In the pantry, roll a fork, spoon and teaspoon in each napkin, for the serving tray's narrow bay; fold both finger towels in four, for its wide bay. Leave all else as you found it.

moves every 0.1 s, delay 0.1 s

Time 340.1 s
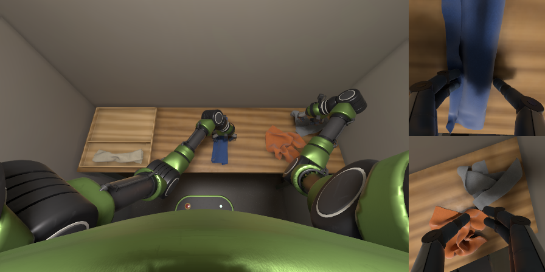C566 R630694358517598514595487473023t500479646i512519647m488519647e582645279 L527725346500600499600500493057t500537646i512463647m488463646e464648277 E500566

Lt500495500i500505500m500505500
Lt500495500i500505500m500505500
Lt500495500i500505500m500505500
Lt500495500i500505500m500505500
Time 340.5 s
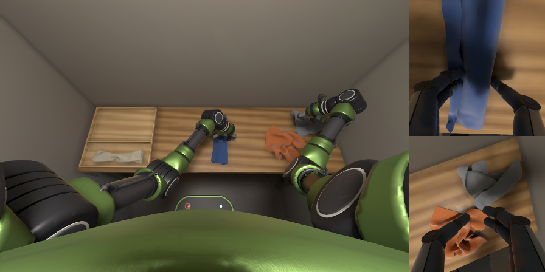C566 R630694358517598514595487473023t500479646i512519647m488519647e582645279 L527725346500600499600500493047t500532646i512469647m488469647e464648277 E500566

Lt500494500i500505500m500505500
Lt500494500i500505500m500505500
Lt500494500i500505500m500505500
Lt500494500i500505500m500505500
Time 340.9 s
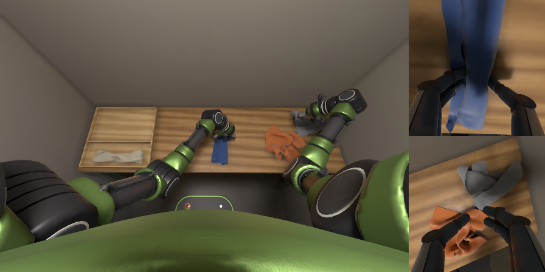C566 R630694358517598514595487473023t500479646i512519647m488519647e582645279 L527725346500600499600500493034t500525646i512474647m488474647e464648277 E500566

Lt500494500i500505500m500505500
Lt500494500i500505500m500505500
Lt500494500i500505500m500505500
Lt500494500i500505500m500505500
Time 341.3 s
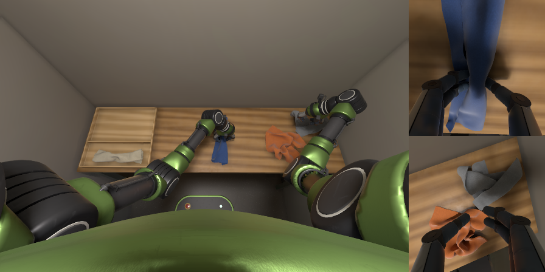C566 R630694358517598514595487473023t500479646i512519647m488519647e582645279 L527725346500600499600500493022t500519646i512480647m488480647e464648277 E500566

Lt500494500i500505500m500505500
Lt500493499i500505500m500506500
Lt500497499i500506500m500506500
Li500507500m500506500
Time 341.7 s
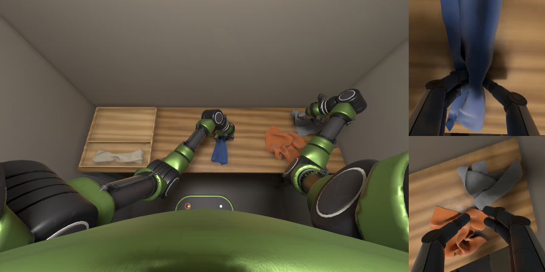C566 R630694358517598514595487473023t500479646i512519647m488519647e582645280 L527725346500600499600500493015t500515646i512482647m488484647e464648277 E500566

Li500507499m500506499
Li500508498m500507499
Li500509498m500507499
Li500508499
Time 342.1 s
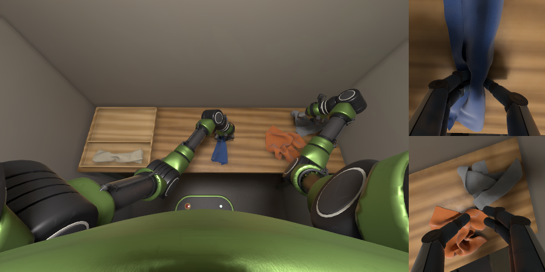C566 R630694358517598514595487473023t500479646i512519647m488519647e582645280 L527725346500600499600500493012t500517646i512486648m488489647e464648277 E500566

Li500502499m500506500
Lm500506500
hold
Li500503499m500503499
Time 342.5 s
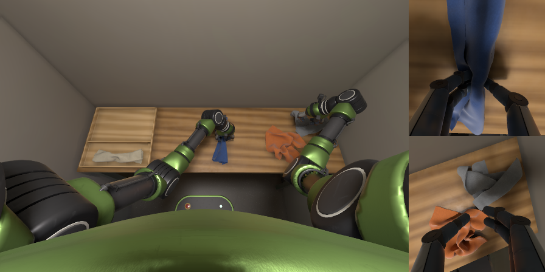C566 R630694358517598514595487473023t500479646i512519647m488519647e582645280 L527725346500600499600500493009t500517646i512487647m488493648e464648277 E500566

Lt500492497i500507498m500506497
Lt500486494i500511496m500510494
Lt500482492i500514494m500514493
hold
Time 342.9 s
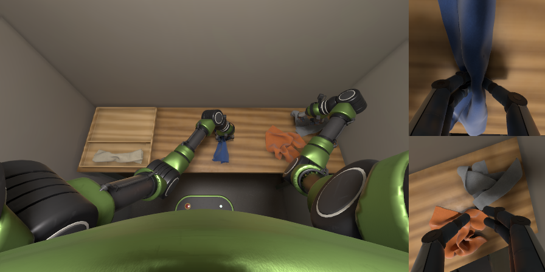C566 R630694358517598514595487473023t500479646i512519647m488519647e582645280 L527725346500600499600500493003t500513645i512492646m488495647e464648277 E500566

hold
hold
hold
hold
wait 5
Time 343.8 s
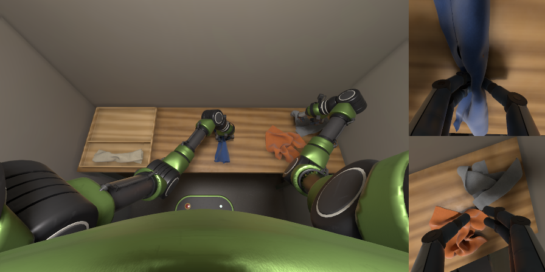C566 R630694358517598514595487473023t500479646i512519647m488519647e582645279 L527725346500600499600500493002t500513645i512493645m488495647e464648277 E500566

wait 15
L499497499t500483492i500511495m500515493
L499494499t500481491i500513494m500517492
L499490499m500517491
L499487499501499500500t500481491
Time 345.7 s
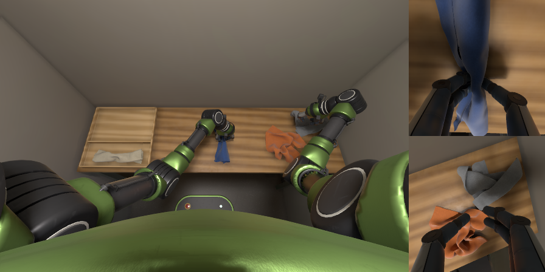C566 R630694358517598514595487473023t500479646i512519647m488519647e582645279 L527724346500600499600500493001t500512644i512493645m488495647e464648277 E500566

L499485499
L499484499500498500500
L499483499
L499483499
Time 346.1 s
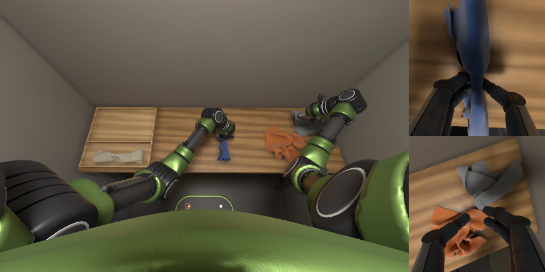C566 R630694358517598514595487473023t500479646i512519647m488519647e582645279 L527720346500600499600500494000t500509643i512495644m488497646e463648275 E500566

L499483499500499500500
L499484499
L499486499500499500500
L499488499
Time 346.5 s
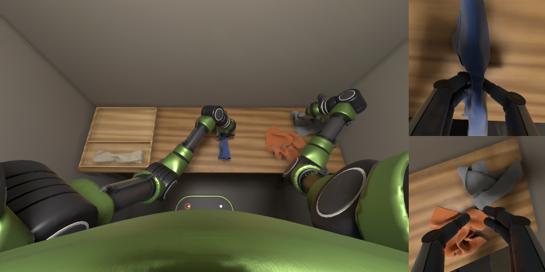C566 R630694358517598514595487473023t500479646i512519647m488519647e582645279 L527715346500600499600500495000t500509643i512495644m488497646e463649275 E500566

L499492499500499500500
hold
hold
hold
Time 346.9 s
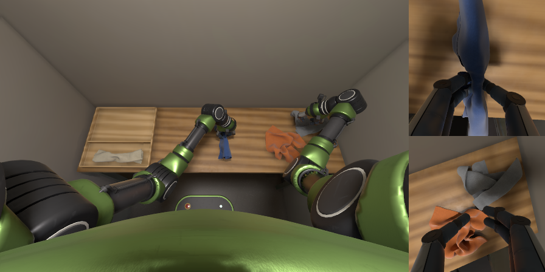C566 R630694358517598514595487473023t500479646i512519647m488519647e582645279 L527713346500600499600500496000t500509643i512496644m488497646e463649274 E500566

hold
hold
hold
hold
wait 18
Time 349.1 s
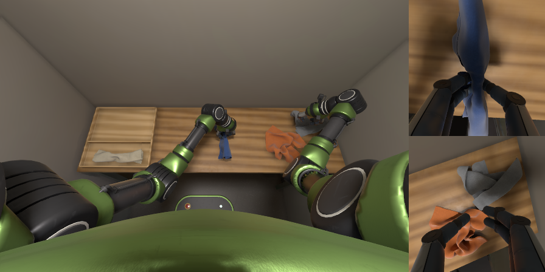C566 R630694358517598514595487473023t500479646i512519647m488519647e582645279 L527713346500600499600500496000t500509643i512496644m488497646e463649274 E500566

hold
hold
hold
hold
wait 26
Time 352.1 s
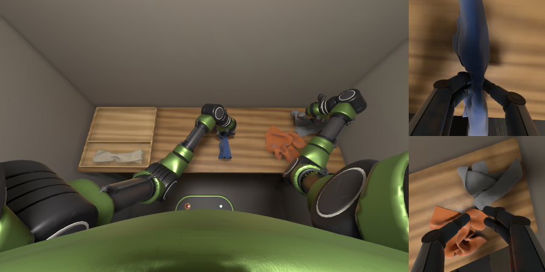C566 R630694358517598514595487473023t500479646i512519647m488519647e582645279 L527713346500600499600500496000t500509643i512496644m488497646e463649274 E500566

hold
hold
hold
hold
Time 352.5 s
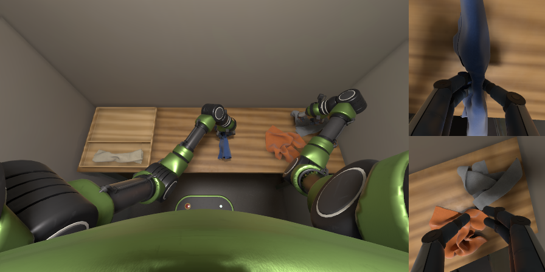C566 R630694358517598514595487473023t500479646i512519647m488519647e582645279 L527713346499600499600500496000t500509643i512496644m488497646e463649274 E500566

hold
hold
hold
hold
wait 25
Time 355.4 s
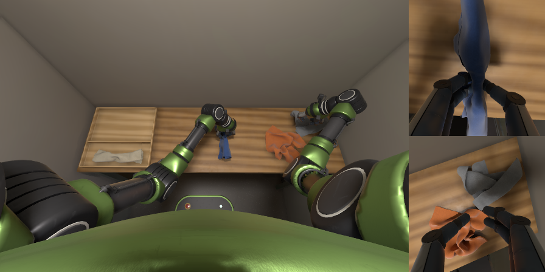C566 R630694358517598514595487473023t500479646i512519647m488519647e582645279 L527713346500600499600500496000t500509643i512496644m488497646e463649274 E500566

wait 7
L493494499501498499500
L486488498501495498500
L475481498501492497500
L467477497501489496500
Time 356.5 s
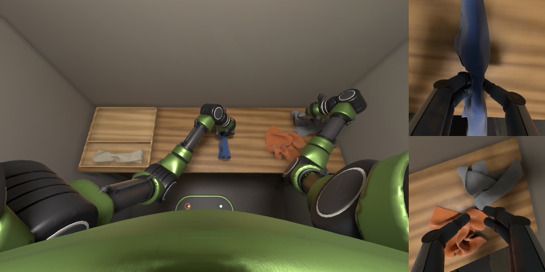C566 R630694358517598514595487473023t500479646i512519647m488519647e582645279 L526712346500600500600500498000t500509643i512496644m488497646e462649273 E500566

L460478497501486496500
L456482497502484496500
L453488497502484496500
L451493497503484496500
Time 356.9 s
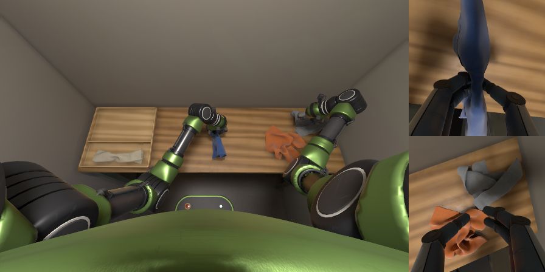C566 R630694358517598514595487473023t500479646i512519647m488519647e582645279 L515705346505600501599495512000t500509643i512496644m488497646e455652266 E500566

L450496497503484496500
L450497497503484496500
L450497497503484496500
L450498497503484496500
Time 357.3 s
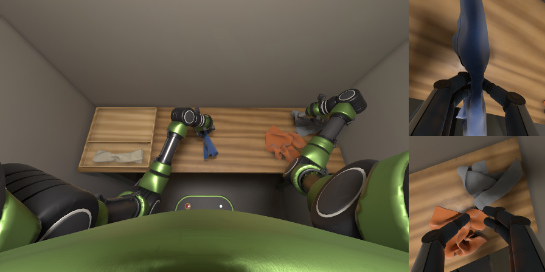C566 R631694358517598514595487473023t500479646i512519647m488519647e583645280 L500704345509599505595490528000t500509643i512496644m488497646e449654256 E500566

L450498496503484496500
L450499495503484496500
L450498495503484496500
L449498496503483496500
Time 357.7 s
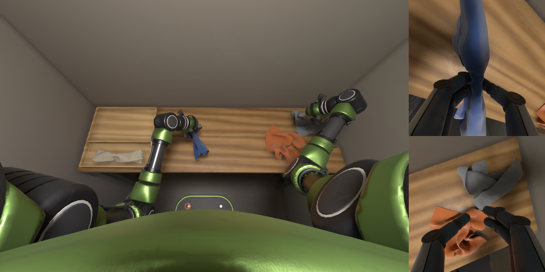C566 R631694358517598514595487473023t500479646i512519647m488519647e583645280 L485703345512599510588484544000t500509643i512496644m488497646e445654246 E500566

L449497497503483496500
L450497497503483496500
L451496497503484496500
L451497496503484497500
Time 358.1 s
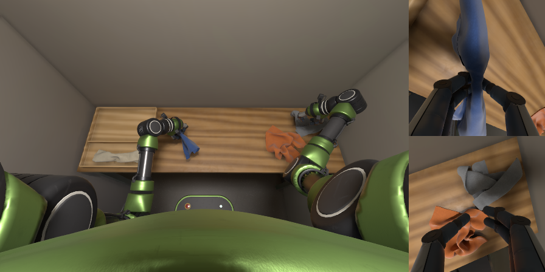C566 R631694358517598514595487473023t500479646i512519647m488519647e583645280 L469702344515598515578479559000t500509643i512496644m488497646e446654239 E500566

L452498496504485497500
L452499496504485498500
L452500496504485498500
L453501497504485499500
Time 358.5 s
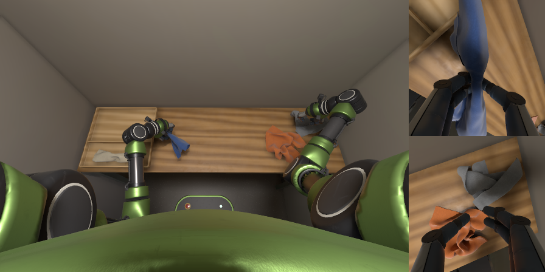C566 R631694358517598514595487473023t500479646i512519647m488519647e583645280 L454702343516596522566473570000t500509643i512496644m488497646e448653234 E500566

L452501498505485499500
L452501498505486499500
L451501497505486499500
L451501496504486499500
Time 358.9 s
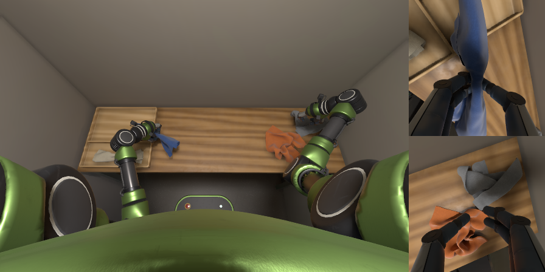C566 R631694358517598514595487473023t500479646i512519647m488519647e583645280 L440702343514595529554469578000t500509643i512496644m488497646e451653232 E500566

L451501496504485499500
L450501496504485499500
L451500496505485499500
L451500496505485499500
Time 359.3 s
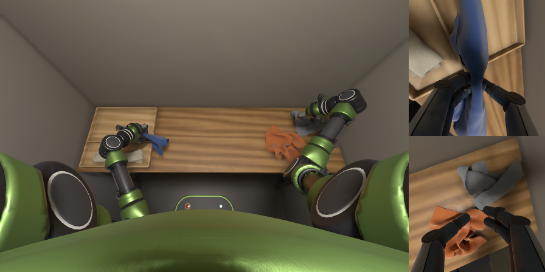C566 R631694358517598514595487473023t500479646i512519647m488519647e583645280 L424703343511593535540464584000t500509643i512496644m488497646e454653233 E500566

L451501496505486499500
L450502497504486499500
L450505497504487499500
L451508498504488499500
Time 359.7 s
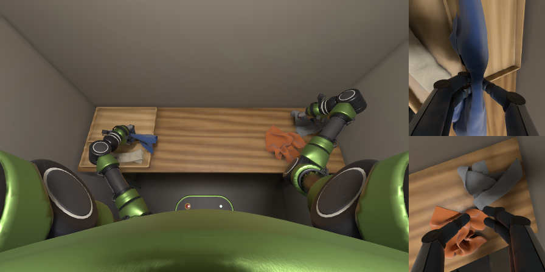C566 R631694358517598514595487473023t500479646i512519647m488519647e583645280 L409703342506591541527459587000t500509643i512496644m488497646e455653237 E500566

L452511498503490500500
L453512498503492500500
L460511498502494501500
L467508498502495501500
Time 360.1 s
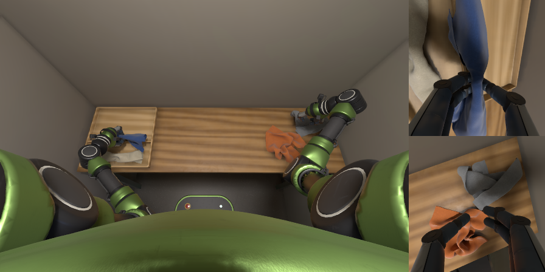C566 R631694358517598514595487473023t500479646i512519647m488519647e583645280 L394706342502589545516455588000t500509643i512496644m488497646e452654242 E500566

L479505498
hold
hold
L499499499
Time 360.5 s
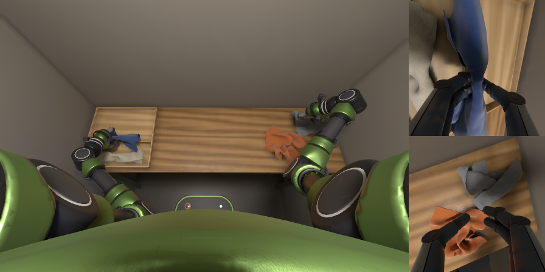C566 R631694358517598514595487473023t500479646i512519647m488519647e583645280 L386709341500589546512454588000t500509643i512496644m488497646e449654245 E500566

hold
R500499499
hold
hold
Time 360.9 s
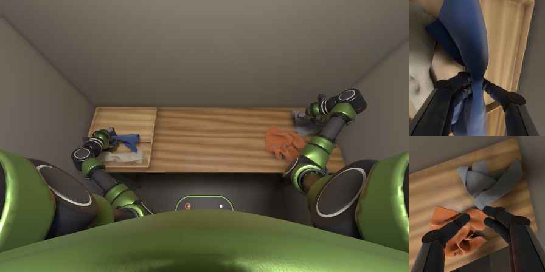C566 R631694358517598514595487473023t500479646i512519647m488519647e583645280 L385709341500589546512454588000t500509643i512496644m488497646e449654245 E500566

hold
hold
hold
hold
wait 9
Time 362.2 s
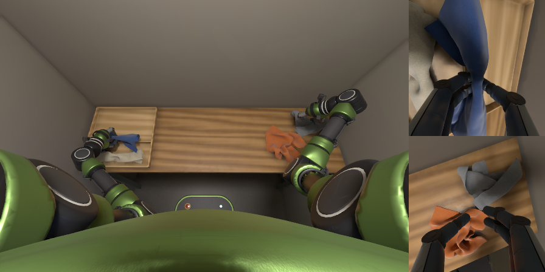C566 R631693358517598514595487473023t500479646i512519647m488519647e583645280 L385709341500589546512454588000t500509643i512496644m488497646e449654245 E500566

hold
hold
hold
hold
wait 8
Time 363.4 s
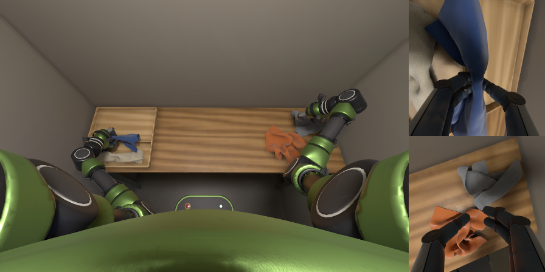C566 R631693358517598514595487473023t500479646i512519647m488519647e583645280 L385709341500589546512454588000t500509643i512496644m488497646e449654245 E500566

hold
hold
hold
hold
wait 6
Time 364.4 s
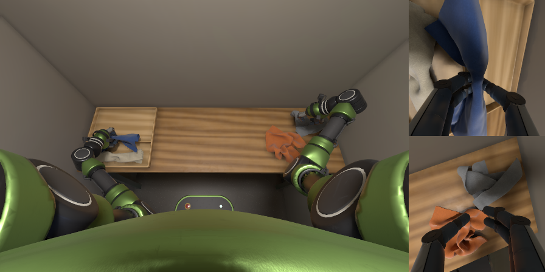C566 R631693358517598514595487473023t500479646i512519647m488519647e583645280 L385709341500589546512454588000t500509643i512496644m488497646e449654245 E500566

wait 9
L500498499
L500496501501500500500
L500492504502500500500
L500486509504500500500
